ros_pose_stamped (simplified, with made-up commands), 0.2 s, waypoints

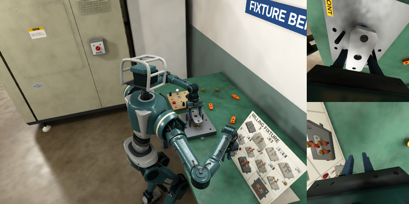R 271 -429 66, -1 0 -100, -95 32 1, 27. L 364 -52 90, -10 -26 -96, 94 -34 -1, 58. Base. Camera -418 -983 1085, 37 73 -57, 85 -51 -11
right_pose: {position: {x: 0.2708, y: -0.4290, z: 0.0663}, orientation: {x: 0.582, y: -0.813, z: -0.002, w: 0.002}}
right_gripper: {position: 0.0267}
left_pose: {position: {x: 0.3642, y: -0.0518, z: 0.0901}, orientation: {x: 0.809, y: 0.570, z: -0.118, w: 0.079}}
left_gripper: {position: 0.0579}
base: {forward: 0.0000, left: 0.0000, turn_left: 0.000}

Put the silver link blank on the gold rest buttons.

right_pose: {position: {x: 0.2707, y: -0.4290, z: 0.0663}, orientation: {x: 0.582, y: -0.813, z: -0.002, w: 0.003}}
left_pose: {position: {x: 0.3646, y: -0.0520, z: 0.0862}, orientation: {x: 0.809, y: 0.571, z: -0.117, w: 0.077}}
left_gripper: {position: 0.0480}
